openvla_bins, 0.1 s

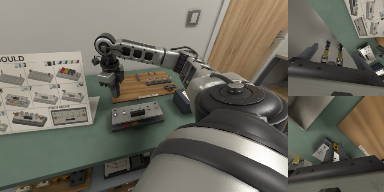R -126 -10 499, 0 77 64, 33 -61 73, 15. L -341 4 155, 0 77 64, 59 -51 62, 110. Base. Head -53 40. Camera 406, 0 -77 -64

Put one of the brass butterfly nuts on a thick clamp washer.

129 137 119 129 117 119 14 128 128 128 128 128 128 255 128 128 128 128 128
